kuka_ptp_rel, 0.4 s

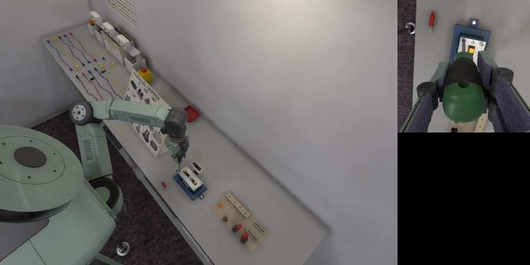R joints -67 118 62 121 52 96 -158, 561 -32 230, 0 0 -100, 100 8 0, 30. Torso joints 612. Base. Camera 232 -424 1094, 45 39 -81, 68 -73 3

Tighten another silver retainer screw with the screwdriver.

PTP_REL {A1 5.07, A2 -8.31, A3 -3.23, A4 -0.05, A5 4.46, A6 7.68, A7 32.32}
GRIP(0.3)
